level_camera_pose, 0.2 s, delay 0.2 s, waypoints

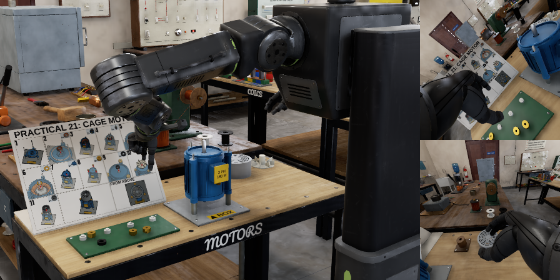R 200 390 1750, -68 71 -19, -27 0 96, 35, tips 13 15 104, 20 63 105, 5 63 105, -8 34 55, -18 33 50. L -168 444 1374, -4 99 12, 37 12 -92, 34, tips 12 -9 104, 13 -73 106, 5 -36 62, -8 -34 55, -18 -33 50. Base. Camera 1412, 0 27 96, 100 1 0
R550598688432571481473500596035t500500500i500500500m500500500r500500500l500500500 L458611594496599512537512408034t500500500i500500500m500500500r500500500l500500500 B500500500

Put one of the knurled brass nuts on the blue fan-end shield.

Ri501500500m500499500 L455635591498600506539507408023t500493500i500509500m500499501 B501499500
